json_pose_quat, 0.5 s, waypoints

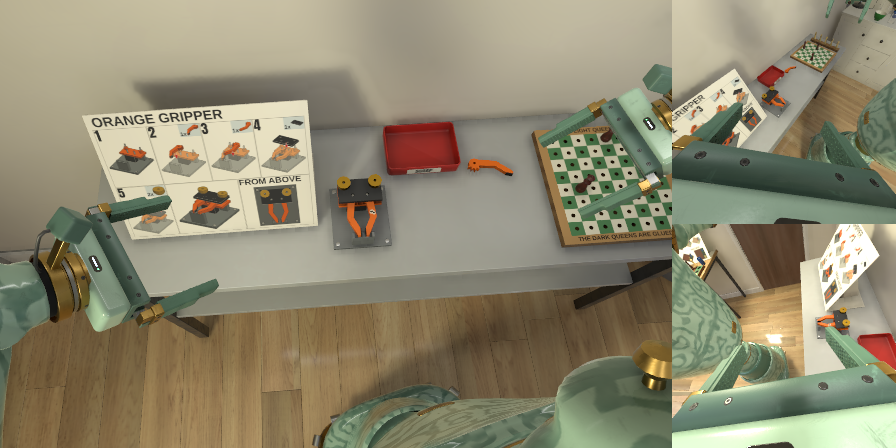R 383 -251 418, 0 81 -59, 99 -6 -8, 110. L 422 266 466, 27 -77 -57, -96 -24 -13, 110. Base. Camera 186 147 993, 36 -11 -93, -31 -95 -1
{"right": {"position": [0.383, -0.251, 0.418], "rotation": [0.335, -0.662, -0.597, -0.305], "gripper": 0.110}, "left": {"position": [0.422, 0.266, 0.466], "rotation": [0.235, 0.681, -0.568, 0.397], "gripper": 0.110}, "base": [0.000, 0.000, 0.000]}

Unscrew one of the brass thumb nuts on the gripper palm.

{"right": {"position": [0.383, -0.250, 0.418], "rotation": [0.339, -0.664, -0.594, -0.303]}, "left": {"position": [0.423, 0.267, 0.466], "rotation": [0.237, 0.684, -0.563, 0.398]}, "base": [0.061, 0.035, 0.102]}
